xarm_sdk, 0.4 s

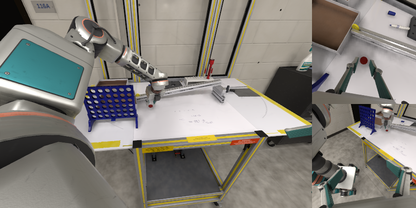R 435 -83 1157, -13 74 -66, 97 24 8, 144. L 648 535 950, 28 47 -84, 88 -48 2, 40. Camera 113 56 1410, 65 53 -55, 63 -78 0
right.set_servo_cartesian([435.2, -82.7, 1157.2, 173.4, -48.0, 108.8])
right.set_gripper_position(849)
left.set_servo_cartesian([648.1, 534.6, 950.0, 178.7, -33.2, 62.1])
left.set_gripper_position(239)

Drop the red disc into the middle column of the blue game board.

right.set_servo_cartesian([435.3, -82.8, 1157.3, 173.4, -48.0, 108.8])
right.set_gripper_position(850)
left.set_servo_cartesian([647.7, 531.6, 956.1, 179.5, -51.3, 57.8])
